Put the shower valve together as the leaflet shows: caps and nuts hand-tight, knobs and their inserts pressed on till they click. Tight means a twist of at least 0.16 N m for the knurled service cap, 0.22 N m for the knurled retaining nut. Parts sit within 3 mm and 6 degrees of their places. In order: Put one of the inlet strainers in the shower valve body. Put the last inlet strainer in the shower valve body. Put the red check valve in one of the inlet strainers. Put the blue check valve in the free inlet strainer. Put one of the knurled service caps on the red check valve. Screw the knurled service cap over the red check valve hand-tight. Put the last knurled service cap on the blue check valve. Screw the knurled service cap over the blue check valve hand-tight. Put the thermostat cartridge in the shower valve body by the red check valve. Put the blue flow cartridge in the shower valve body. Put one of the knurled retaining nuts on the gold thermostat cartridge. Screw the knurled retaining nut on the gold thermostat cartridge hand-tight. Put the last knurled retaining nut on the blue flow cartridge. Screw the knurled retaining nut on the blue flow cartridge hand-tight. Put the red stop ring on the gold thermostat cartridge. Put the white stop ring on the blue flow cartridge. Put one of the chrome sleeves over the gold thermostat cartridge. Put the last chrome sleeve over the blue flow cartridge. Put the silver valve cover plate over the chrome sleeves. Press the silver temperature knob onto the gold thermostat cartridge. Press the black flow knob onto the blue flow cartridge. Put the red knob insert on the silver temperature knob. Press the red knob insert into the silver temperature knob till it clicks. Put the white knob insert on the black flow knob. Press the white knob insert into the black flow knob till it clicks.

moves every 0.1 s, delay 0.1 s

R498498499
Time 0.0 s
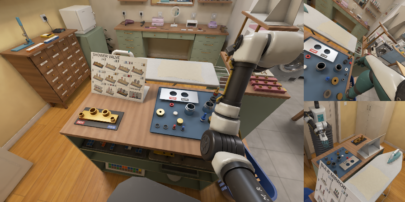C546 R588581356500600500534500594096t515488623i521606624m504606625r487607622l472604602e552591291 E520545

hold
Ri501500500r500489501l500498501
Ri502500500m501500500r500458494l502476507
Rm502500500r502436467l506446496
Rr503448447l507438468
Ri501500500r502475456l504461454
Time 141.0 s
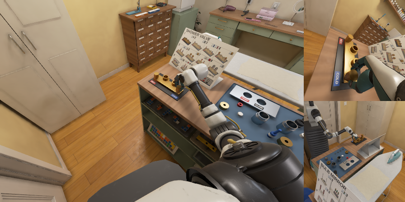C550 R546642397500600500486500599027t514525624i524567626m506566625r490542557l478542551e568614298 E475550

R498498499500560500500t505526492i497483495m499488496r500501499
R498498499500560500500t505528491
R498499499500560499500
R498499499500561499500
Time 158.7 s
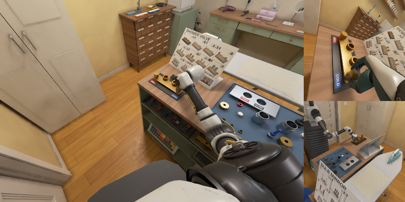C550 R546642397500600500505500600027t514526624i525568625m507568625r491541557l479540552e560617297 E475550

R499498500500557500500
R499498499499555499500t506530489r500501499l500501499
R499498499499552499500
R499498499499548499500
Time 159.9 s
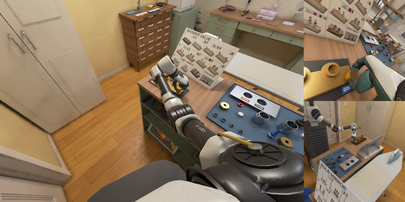C551 R546642396500600501600500505027t511526624i525567625m507568625r490543556l478542551e530605315 E475550

R500498498t505514497i498493499m499493498
R500498498500500500500t499500500i500501500m500501500
R500498499t500498500i500502500m500502500
R499498499500499500500t500496500i500504500m500504500
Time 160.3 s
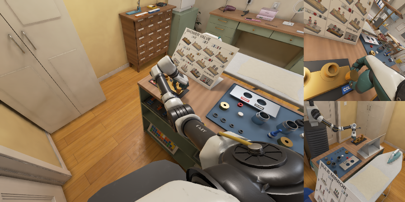C550 R546642397500600501600500505030t511523624i525568625m507569625r490543556l478542551e530605315 E475550

Rt502491500i500509500m500509500r500498502l500499502
R499498499500498500500t504500500i498500500m500494500r500497510l501497509
Rt504501500i498499500m500488500
Rt502502500i499499500m500488500
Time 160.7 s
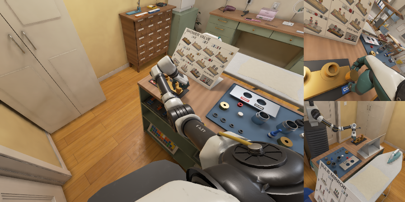C550 R546642397501600501600499507035t514520624i524571625m507569626r490540564l479539558e530605315 E475550

R499498499500499500500t501505500i500498500m499498499
R498499499500498501500t502517497i499492498m499493496r500500498l500501498
Rt503529491i498485496m499488493r500500497l501500497
R499498499500501500500m499485493
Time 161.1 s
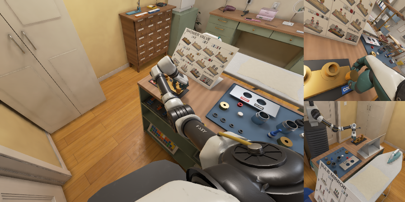C550 R546642397500600501600500509028t515525624i523568625m506568625r490540564l479539558e530605315 E475550

R500498498500511500500t501518495i499491498m500488495r500500497l501500497
R500498498500521500500t502519494m500487495r500500497
R499498497500526500500t503523493i499489497m500486494l500500498
R499498496500525500500t506527492i498489497m499484494r500500497l500500498
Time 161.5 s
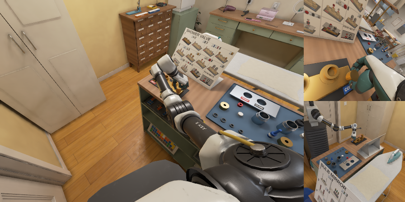C550 R546642397500600501599500487028t510525623i524567625m507568625r490540561l479539555e528599319 E475550

R498498496500521500500t509528490i498488496m499483493l500500498
R499497496500517500500t511528491r500501497l500501498
R499497496500511500500l500501498
hold
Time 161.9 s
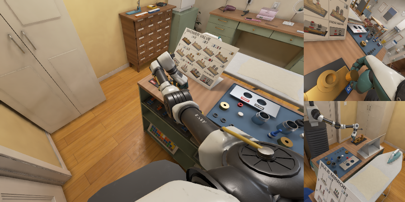C551 R546642397500600501593500464027t509525623i525567624m508568625r491541558l479540552e525591324 E475550

Rt512528490r499501499l500501499
hold
Rt513528490i497488496r499501499l500501499
Rt507515497i498494499m498491497
R499498497t499500500i500499500m500499500r501499500l500499500
Rt500498500i500502500m500502500r501499501
Rt500496500i500504500m501504500
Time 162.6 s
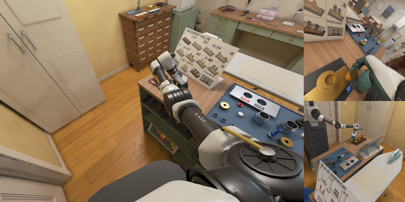C550 R546642397500600501593500464030t509524624i525568625m508570626r490541557l478540551e525590324 E475550

R499496498500498500500t502490500i500511500m500510500r500499502l501500502
R499492498500494500500t503487500i500515500m499512499r500500504l501500503
R500487499500489500500t504491501i499509501m499508500r500499504l500499503
R500483499500484500500i499503500r499501505l500499505
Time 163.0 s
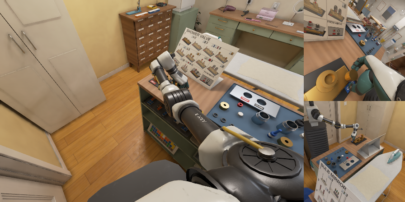C550 R546641397500600501595500469051t512514624i525580625m507580625r491540560l479540554e526593323 E475550

R500481498500482500500i499499500m499500500r499500504
R500480498500481500500t501501500l501500503
R500480498500481500500t501501500r500500502l500500502
R500480498500481500500r500500502
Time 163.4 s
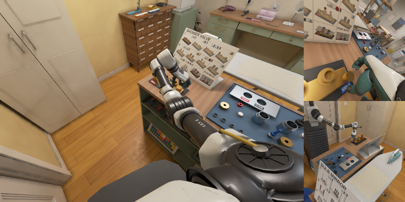C550 R546634397500600501600500492054t514512624i524581625m506581625r490540564l479539558e529600319 E475550

R499483498500484499500
R499486499500487499500
R499491499500492500500l501500501
hold
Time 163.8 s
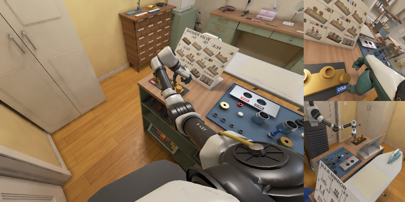C550 R546628397501600500599499513053t515512624i524581625m506581625r490540566l478539559e531604316 E475550

hold
hold
B500498497
B500491487
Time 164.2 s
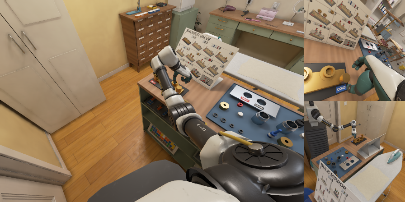C550 R546628397500600500599500515053t515512624i524581625m506581625r490540566l479539560e531604316 E475550

B501482472
B501473458
B501465447
B500458438
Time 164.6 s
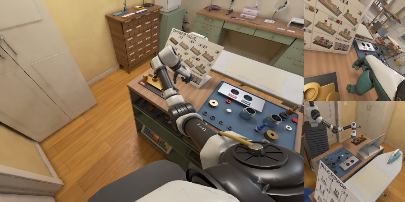C550 R547628397500600500599499514053t515512624i524581625m506581625r490540566l479539560e533604317 E475550

B500453430
B500451426
B499453427
B499453428
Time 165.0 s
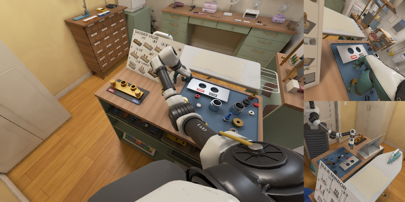C551 R546628396500600500599500514053t515512624i524581625m506581625r490540566l479539560e531604315 E475550

B500457435
B500463444
B500471455
B501479467
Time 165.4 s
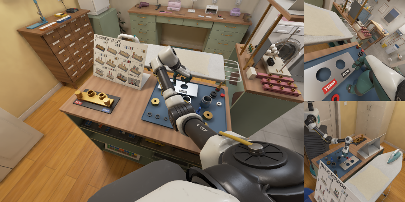C551 R545628396500600500599500515053t515512624i524581625m506581625r490540566l479539560e529604315 E475550

B501489483
R497497498
hold
hold
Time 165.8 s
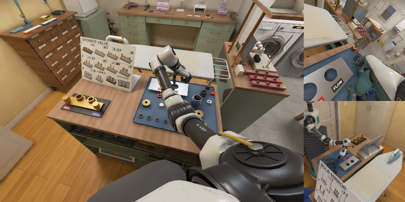C550 R545628396500600501599500515053t515512624i524581625m506581625r490540566l479539560e531604316 E475550

hold
hold
hold
hold
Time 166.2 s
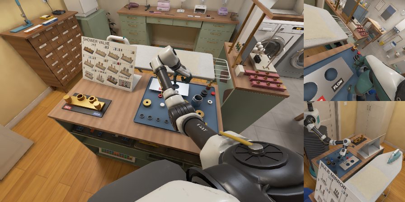C550 R546628397500600500599500514053t515512624i524581625m506581625r490540566l479539560e531604316 E475550

hold
hold
hold
hold
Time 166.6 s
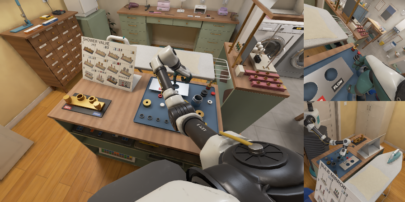C550 R546628397500600500599500514053t515512624i524581625m506581625r490540566l479539560e531604316 E475550

R512498501500495500500t501503500i500498500m500499500
R525498504500490500500t501514498i499493499m500494499r500500498l500500498
R539498507500484500500t501505500i500497500m500498500r500500499l500500499
R546498509500481500500t501515498i499492500m500492499r500500498l500500498
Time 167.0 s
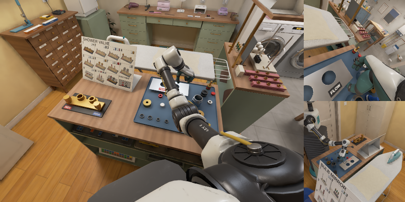C550 R554628398500600500597500526040t516521624i523576625m506577624r490540565l479539559e539605315 E475550

R550498510500479500500t499495501i500501501m500500501r500500501l500500501
R550498510501479500500
R550497510501479500500
R550497509501479500500
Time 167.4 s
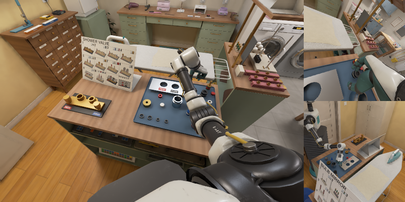C550 R573628403500600500585500552044t515517625i523577626m506577625r490540566l479539559e557605313 E475550

R551497510500479500500
R550498510500479500500
R549498510501480500500
R546499508501481500500
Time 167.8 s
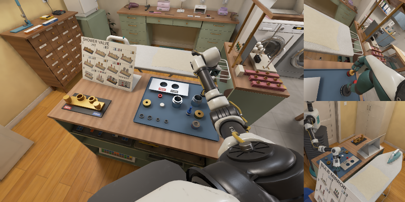C550 R593628408500600499567500574045t514517625i523577626m506577625r490540566l478539559e575599310 E475550

R534503505501486500500
R519507502501492500500
R507507500
R501502500
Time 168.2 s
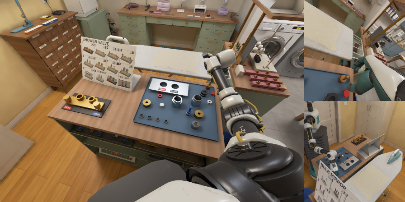C550 R603631410500600500556500583045t514517625i523577626m506577625r490540566l478539559e581595309 E475550

R499500499
R499499499500500500500
hold
hold
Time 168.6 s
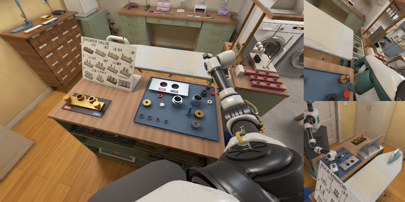C550 R603631410500600500556500583045t514517625i523577626m506577625r490540566l478539559e581596309 E475550

hold
R496508498
R494520498
R495532498
R497534499
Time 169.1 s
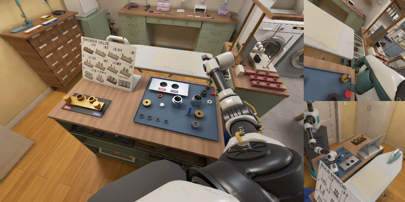C550 R602637410500600500556500583045t514516625i523577626m506577625r490540566l478539559e578598309 E475550

R499529499
R499521499
R500509499
R499502498
